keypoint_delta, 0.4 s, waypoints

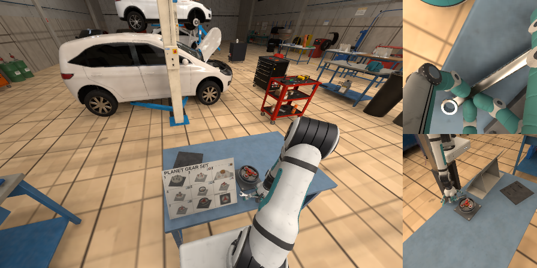R 381 868 421, 1 100 5, 20 -6 98, 9, tips 0 -13 133, 102 -33 138, 7 10 133, -7 10 131, -100 -32 140. Base. Camera 883, 0 63 78, 100 0 0

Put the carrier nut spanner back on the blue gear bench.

R538500516502500509489501492t500506496i490503505m498495496r502497498l501500500 B500500500
